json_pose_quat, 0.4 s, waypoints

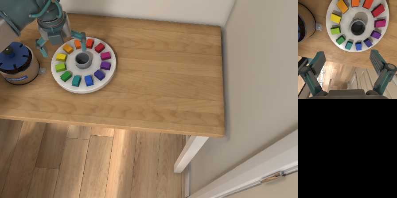R 635 -393 138, 1 0 -100, 28 -96 1, 96. Base. Camera 185 -641 801, 43 -1 -90, 7 -100 4
{"arm": {"position": [0.635, -0.393, 0.138], "rotation": [0.002, 0.990, 0.140, 0.003], "gripper": 0.096}, "base": [0.000, 0.000, 0.000]}

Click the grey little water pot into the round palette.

{"arm": {"position": [0.624, -0.385, 0.148], "rotation": [0.001, 0.990, 0.140, 0.003]}}
